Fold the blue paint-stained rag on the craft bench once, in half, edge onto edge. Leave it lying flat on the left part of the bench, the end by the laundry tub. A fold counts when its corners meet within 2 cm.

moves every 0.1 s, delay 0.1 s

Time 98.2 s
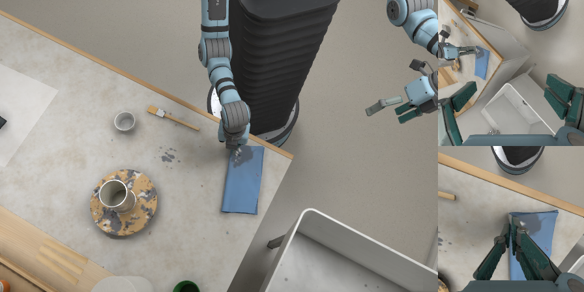C570 R512762346500600499599500485002e497719403 L610714352451586491585550517120e620682414

R500506500
R500506500
R499506501
R499506501
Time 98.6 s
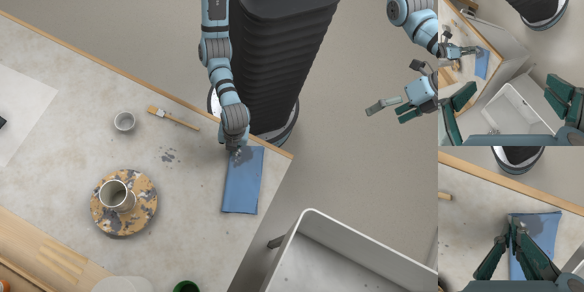C570 R512765346500600499599500485002e497719403 L610714352451586491585550517120e620682414

R500506501
R500505500
R500504500
R500504500
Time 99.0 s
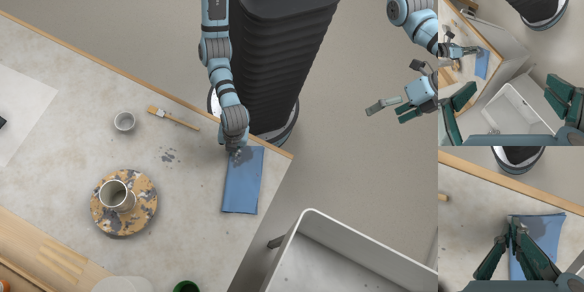C570 R511767346500600499599500486002e497720404 L610714352451586491585550517120e620682414

R500505500
R499505500
R500500500
hold
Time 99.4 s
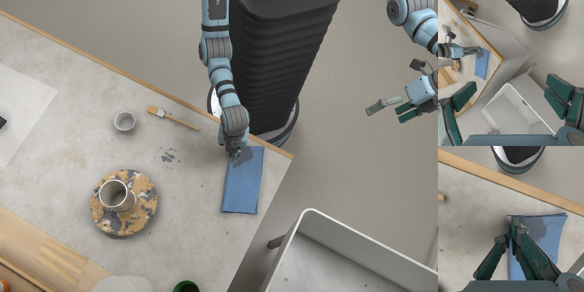C570 R512768346500600499599500486002e497720404 L610714352451586491585550517120e620682414

hold
hold
hold
hold
